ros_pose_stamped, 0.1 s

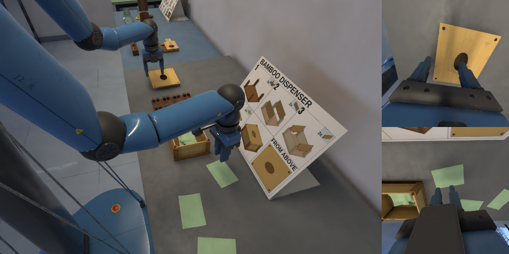R 518 -138 89, 0 0 -100, 11 -99 0, 22. L 447 496 56, 0 0 -100, 100 -6 0, 68. Base. Camera 262 -542 657, 25 68 -69, 94 -35 0
right_pose: {position: {x: 0.5176, y: -0.1375, z: 0.0887}, orientation: {x: 0.999, y: 0.054, z: -0.002, w: 0.001}}
right_gripper: {position: 0.0219}
left_pose: {position: {x: 0.4473, y: 0.4962, z: 0.0557}, orientation: {x: 0.726, y: 0.687, z: -0.001, w: 0.001}}
left_gripper: {position: 0.0677}
base: {forward: 0.0000, left: 0.0000, turn_left: 0.000}

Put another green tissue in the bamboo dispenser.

right_pose: {position: {x: 0.5213, y: -0.1483, z: 0.0646}, orientation: {x: 0.998, y: 0.058, z: -0.001, w: 0.002}}
left_pose: {position: {x: 0.4472, y: 0.4963, z: 0.0556}, orientation: {x: 0.726, y: 0.687, z: -0.001, w: 0.000}}
